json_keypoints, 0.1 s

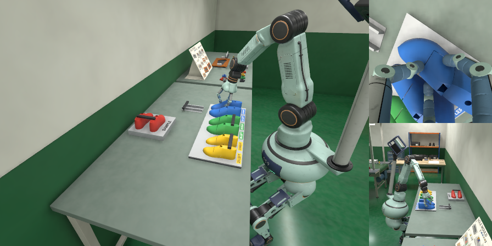R 126 -390 61, 17 -13 -98, -81 55 -22, 41, tips 0 -20 144, 30 13 147, -30 13 146. Base. Camera 695 571 598, -25 -81 -54, -95 30 -1
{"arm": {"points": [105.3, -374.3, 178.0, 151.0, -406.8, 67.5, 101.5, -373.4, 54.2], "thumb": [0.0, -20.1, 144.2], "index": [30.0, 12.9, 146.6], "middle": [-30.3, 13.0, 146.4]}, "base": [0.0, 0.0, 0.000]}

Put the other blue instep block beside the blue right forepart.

{"arm": {"points": [105.4, -374.4, 178.1, 145.1, -402.8, 66.0, 107.4, -377.4, 55.9], "thumb": [0.0, -19.1, 144.2], "index": [21.0, 10.4, 144.1], "middle": [-20.8, 10.5, 144.0]}, "base": [0.2, 0.1, 0.000]}
